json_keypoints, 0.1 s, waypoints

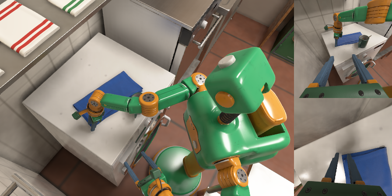R 525 -184 876, 24 7 -97, 26 -97 0, 26. L 366 50 1055, 30 -80 -53, -94 -35 0, 60. Camera 424 212 1837, -17 -45 -88, -97 21 8
{"right": {"points": [495.9, -191.9, 991.7, 519.2, -161.4, 875.7, 531.1, -206.1, 875.5]}, "left": {"points": [329.9, 145.4, 1117.7, 328.3, 36.1, 1054.3, 403.0, 63.7, 1054.7]}}

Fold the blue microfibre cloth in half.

{"right": {"points": [495.1, -193.3, 999.9, 518.2, -163.1, 883.8, 530.1, -207.8, 883.7]}, "left": {"points": [330.9, 144.8, 1117.3, 328.3, 35.3, 1054.2, 403.4, 62.2, 1054.7]}}
